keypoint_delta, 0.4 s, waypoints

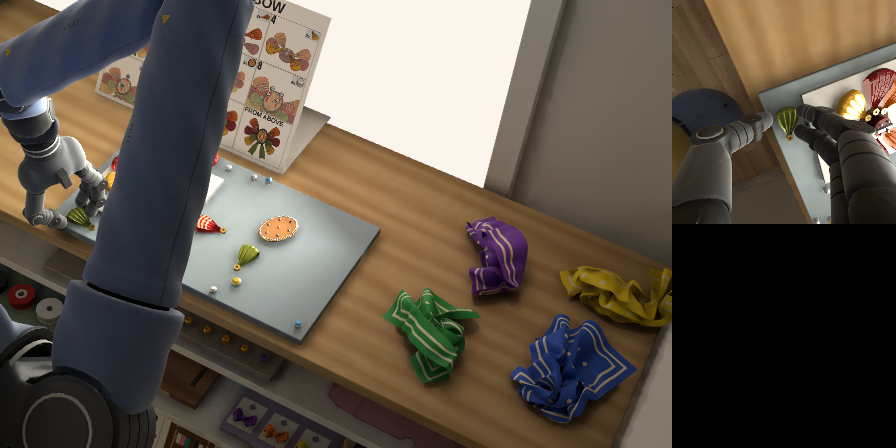R -338 1373 1278, 13 98 17, 75 -21 63, 29, tips 0 -27 176, 15 25 178, -15 25 178. Camera 1416, 6 73 68, 100 -8 0

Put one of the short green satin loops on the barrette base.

R500500500508498506492502494t500501500i500492500m500491500
